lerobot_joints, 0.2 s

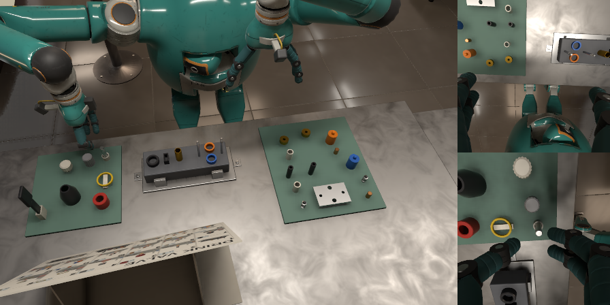R joints 88 103 -42 123 111 -96 -132, 392 -337 110, 0 0 -100, -100 0 0, 31, tips 0 -24 145, 12 24 146, -12 24 146. L joints 138 55 -61 92 -61 115 -12, 431 86 289, 0 0 -100, 0 -100 0, 126, tips 0 75 145, 12 -74 147, -12 -74 147. Torso joints 381. Base. Camera 979 -81 821, -56 9 -82, 16 99 1
{"right_j1.pos": 88.2, "right_j2.pos": 103.4, "right_j3.pos": -42.2, "right_j4.pos": 123.3, "right_j5.pos": 110.9, "right_j6.pos": -96.5, "right_j7.pos": -132.0, "right_grip.pos": 25, "right_thumb_x.pos": 0.0, "right_thumb_y.pos": -24.4, "right_thumb_z.pos": 145.0, "right_index_x.pos": 11.5, "right_index_y.pos": 23.8, "right_index_z.pos": 146.2, "right_middle_x.pos": -11.5, "right_middle_y.pos": 23.8, "right_middle_z.pos": 146.2, "left_j1.pos": 138.4, "left_j2.pos": 54.9, "left_j3.pos": -60.9, "left_j4.pos": 91.8, "left_j5.pos": -60.7, "left_j6.pos": 115.1, "left_j7.pos": -11.8, "left_grip.pos": 100, "left_thumb_x.pos": 0.0, "left_thumb_y.pos": 75.1, "left_thumb_z.pos": 145.4, "left_index_x.pos": 11.5, "left_index_y.pos": -74.1, "left_index_z.pos": 146.5, "left_middle_x.pos": -11.5, "left_middle_y.pos": -74.1, "left_middle_z.pos": 146.5, "t1.pos": 380.6, "forward.pos": 0.0, "left.pos": 0.0, "turn_left.pos": 0.0}

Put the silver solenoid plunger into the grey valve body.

{"right_j1.pos": 86.5, "right_j2.pos": 103.1, "right_j3.pos": -42.9, "right_j4.pos": 125.7, "right_j5.pos": 109.5, "right_j6.pos": -93.9, "right_j7.pos": -130.3, "right_grip.pos": 17, "right_thumb_x.pos": 0.0, "right_thumb_y.pos": -17.7, "right_thumb_z.pos": 144.0, "right_index_x.pos": 11.5, "right_index_y.pos": 19.0, "right_index_z.pos": 145.6, "right_middle_x.pos": -11.5, "right_middle_y.pos": 19.0, "right_middle_z.pos": 145.6, "left_j1.pos": 138.4, "left_j2.pos": 54.9, "left_j3.pos": -60.9, "left_j4.pos": 91.8, "left_j5.pos": -60.7, "left_j6.pos": 115.1, "left_j7.pos": -11.8, "left_grip.pos": 100, "left_thumb_x.pos": 0.0, "left_thumb_y.pos": 75.1, "left_thumb_z.pos": 145.4, "left_index_x.pos": 11.5, "left_index_y.pos": -74.1, "left_index_z.pos": 146.5, "left_middle_x.pos": -11.5, "left_middle_y.pos": -74.1, "left_middle_z.pos": 146.5, "t1.pos": 380.6, "forward.pos": -0.2, "left.pos": 0.1, "turn_left.pos": 0.0}
